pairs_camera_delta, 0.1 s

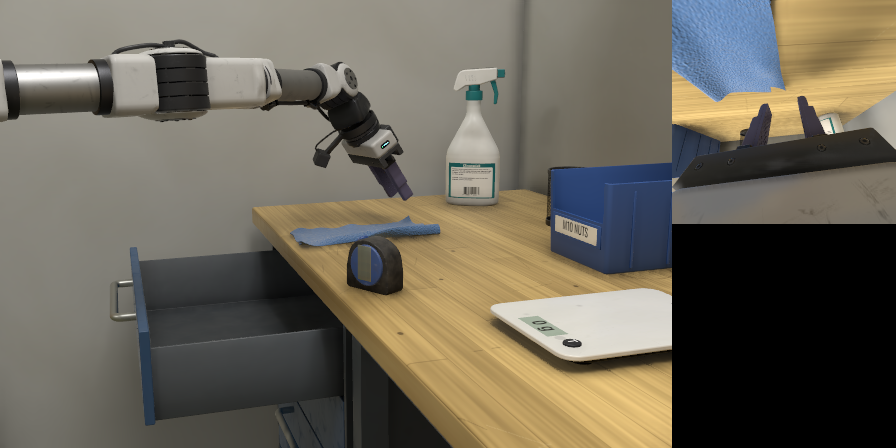R 110 -59 1391, 51 76 40, -46 -15 88, 38. Camera 476, -2 -98 -21

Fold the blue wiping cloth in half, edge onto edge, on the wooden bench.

position x=+13 y=-2 z=+4 rotation rx=+0.9 ry=-0.5 rz=-2.6 grip=+3
